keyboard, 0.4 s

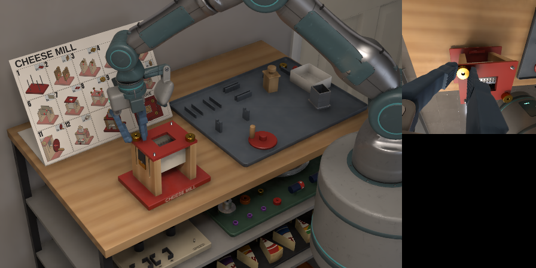R -147 1011 1381, 10 99 3, 94 -11 31, 24. Base. Camera 1165, 0 59 81, 100 -1 0

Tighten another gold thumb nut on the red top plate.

> a2 r1 s5 e26 x24
